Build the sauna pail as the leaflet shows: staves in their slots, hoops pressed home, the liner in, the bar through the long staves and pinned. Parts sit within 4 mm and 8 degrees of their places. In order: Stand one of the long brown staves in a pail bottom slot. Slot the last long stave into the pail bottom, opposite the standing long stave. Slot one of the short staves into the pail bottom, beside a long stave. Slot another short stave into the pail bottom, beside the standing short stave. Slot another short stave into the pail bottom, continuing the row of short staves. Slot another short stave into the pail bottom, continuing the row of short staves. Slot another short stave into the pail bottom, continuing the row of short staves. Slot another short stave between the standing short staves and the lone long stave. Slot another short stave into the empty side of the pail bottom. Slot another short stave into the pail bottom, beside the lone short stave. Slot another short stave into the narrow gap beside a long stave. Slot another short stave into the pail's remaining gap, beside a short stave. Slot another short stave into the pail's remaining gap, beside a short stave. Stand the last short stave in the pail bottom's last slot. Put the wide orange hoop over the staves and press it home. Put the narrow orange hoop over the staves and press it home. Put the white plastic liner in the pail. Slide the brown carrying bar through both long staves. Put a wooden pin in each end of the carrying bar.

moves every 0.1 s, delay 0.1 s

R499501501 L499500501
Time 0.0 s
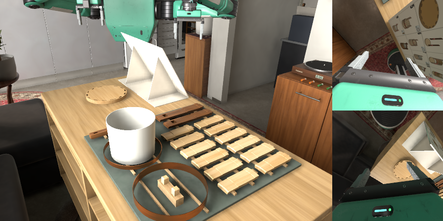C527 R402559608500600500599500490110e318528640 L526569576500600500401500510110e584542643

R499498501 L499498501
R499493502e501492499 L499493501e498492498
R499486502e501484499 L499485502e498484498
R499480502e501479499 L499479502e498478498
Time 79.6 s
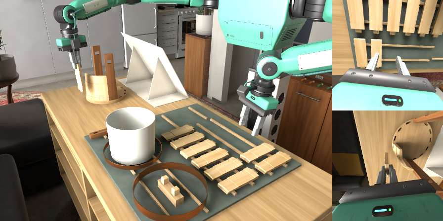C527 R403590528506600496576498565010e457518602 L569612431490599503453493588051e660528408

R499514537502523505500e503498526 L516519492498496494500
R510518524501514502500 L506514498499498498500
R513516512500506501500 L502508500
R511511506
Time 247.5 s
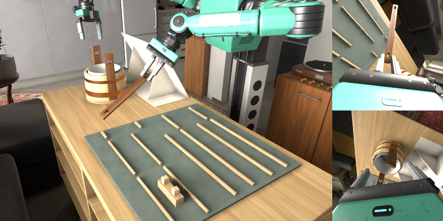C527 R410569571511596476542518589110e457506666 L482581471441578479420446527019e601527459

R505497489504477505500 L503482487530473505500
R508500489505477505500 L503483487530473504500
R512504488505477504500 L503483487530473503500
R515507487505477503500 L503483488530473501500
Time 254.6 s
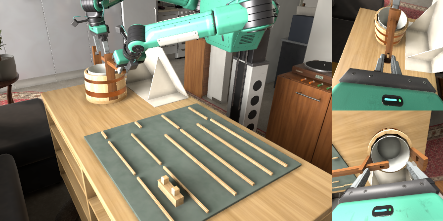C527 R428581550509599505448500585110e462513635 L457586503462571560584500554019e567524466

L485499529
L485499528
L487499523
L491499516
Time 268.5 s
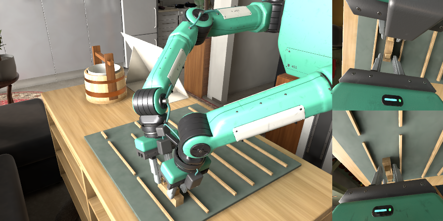C527 R500625389517595475584500555030e526539484 L508625377484595525584500555030e604536367

R501499501500500501470 L502499501500500500470
hold
R501498501500500500500
hold
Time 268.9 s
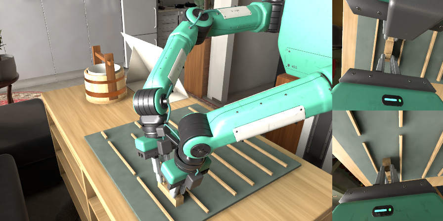C527 R500625389516596475584501555015e526538484 L508625377484595525584500555015e604536367

hold
R502499501
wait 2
R502487501 L502490500
R501474502 L502480500
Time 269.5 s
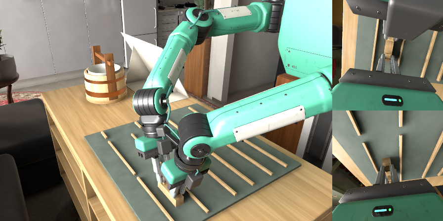C527 R500625389516595475584500555015e526538484 L508625377484595525584500555015e604536367

R495463512 L501470502
R487460524500499500500e491476519 L498466506
R481462534500498500500e489475524 L494464514500499500500
R479466539e488480529 L492464522500498500500
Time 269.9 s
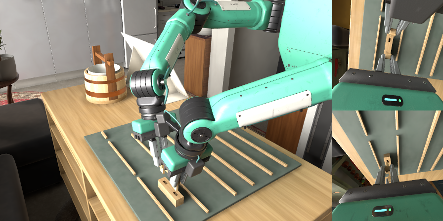C527 R498611394516596475583501555015e523528490 L508614377484595525584500555015e606529366

R477466541500498499500 L491463524500498500500
R476466542 L492463524500498500500
R475467541501498500500 L492463524500498500500
R475468540501498500500 L493464524500498500500
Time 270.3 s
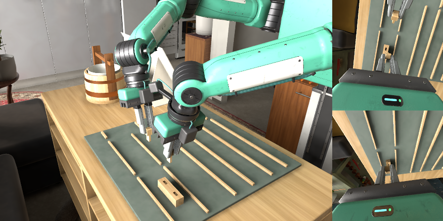C527 R487597411517595475582500557015e518518506 L504598387483595524582500557015e604520370

R476468539500498500500 L493464523500498500500
R478469539500498500500 L493463523500498500500
R480468539500498500500 L492464524500498500500
R481467538500498500500 L492465525500498500500
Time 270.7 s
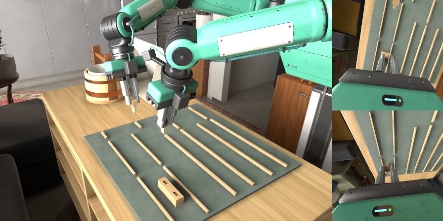C527 R476583428518595476580500560015e516512519 L500583397482596524580500560015e602511376

R479467538501498500500 L493466523500498500500
R478467538501498500500 L495468521500498500500e492488521
R481471536 L496472517500498500500
R485476532500499500500 L497477514
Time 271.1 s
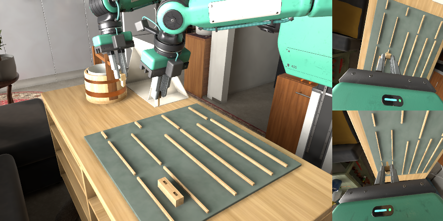C527 R465569445519595477578500562015e515508530 L496568407482596523578500562015e599504384

R490483523 L499484510
R494488514 L500490505
R498493505 L501495502501499501500
hold
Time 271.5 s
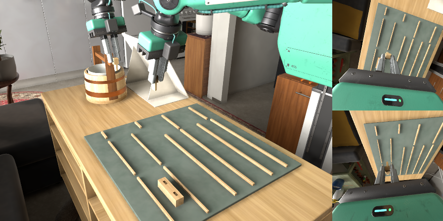C527 R460561456519595477577500563015e516506535 L494561412482596522577500563015e598501389

hold
R502499500
hold
hold
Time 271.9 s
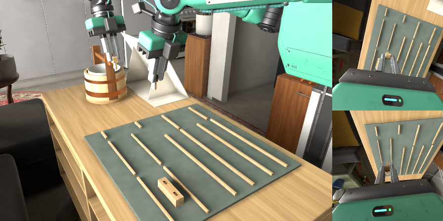C527 R459561456519595477577500563015e516506535 L494561412481595523577500564015e598501388

L503499499
R503499499
hold
hold
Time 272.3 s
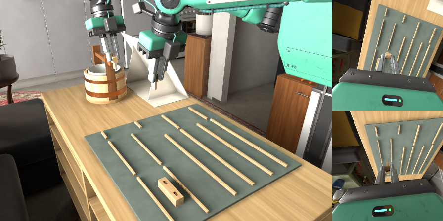C527 R459561456519595477578500563015e516506535 L494561412481595523577500564015e598501388

hold
hold
B500495499
L502499499 B499487498
B498478496
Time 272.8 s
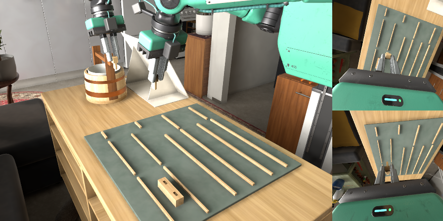C527 R459561456519595477578500563015e515506536 L494561413481595523577500564015e598501389

B496470494
B496461492
B495454490
B494448489
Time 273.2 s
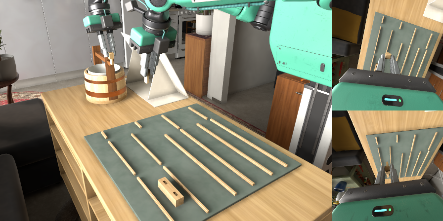C527 R453561471518596477579500562015e510506550 L487561427481595524578500562015e590501401

B494443489
B494439488
B493436486
B492434486
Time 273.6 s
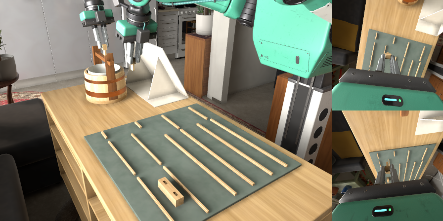C527 R441561501518595476581500559015e501506577 L473561455482595524580500560015e575501426

B493434487
B493435487
B493437487
B493441488
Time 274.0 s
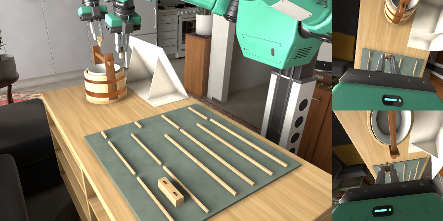C527 R428561536517595475583500556015e492506609 L459561489483595525583500556015e560501455

B494446488
B495452490
B496459492
B496467493
